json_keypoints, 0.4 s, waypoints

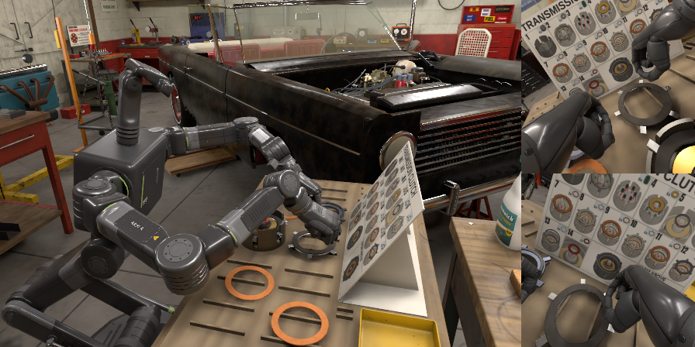R 650 -122 61, 4 26 -96, 99 -14 0, 0, tips 18 40 106, 19 50 107, 7 44 69, -10 41 61, -21 40 55. L 605 11 56, 1 -23 -97, -98 18 -6, 0, tips 17 -40 106, 19 -50 107, 7 -44 68, -10 -41 60, -21 -41 55. Base. Camera 588 -1014 642, -11 91 -40, 99 11 -3
{"right": {"points": [645.3, -153.4, 176.6, 639.9, -120.5, 60.9, 659.7, -123.4, 60.9], "thumb": [17.7, 39.8, 106.1], "index": [19.4, 49.8, 107.1], "middle": [6.7, 44.2, 68.6], "ring": [-10.0, 40.7, 60.8], "little": [-21.3, 40.3, 55.3]}, "left": {"points": [603.9, 38.2, 172.8, 595.7, 12.4, 55.5, 615.3, 8.8, 56.6], "thumb": [17.0, -40.1, 106.2], "index": [19.4, -50.2, 107.3], "middle": [6.8, -43.7, 68.3], "ring": [-9.7, -41.1, 60.2], "little": [-21.1, -40.5, 55.0]}, "base": [0.0, 0.0, 0.000]}

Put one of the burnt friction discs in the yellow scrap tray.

{"right": {"points": [635.6, -128.6, 201.7, 627.6, -109.3, 83.1, 647.5, -111.2, 83.1], "thumb": [17.5, 41.6, 105.4], "index": [20.0, 49.0, 106.4], "middle": [6.7, 44.2, 68.5], "ring": [-10.1, 40.8, 61.3], "little": [-21.2, 40.3, 55.3]}, "left": {"points": [547.3, 61.2, 179.8, 532.0, 28.3, 65.0, 551.7, 24.7, 65.1], "thumb": [17.7, -41.7, 104.7], "index": [20.4, -48.4, 106.0], "middle": [6.8, -43.7, 69.0], "ring": [-10.5, -40.5, 60.8], "little": [-21.0, -40.5, 55.0]}}
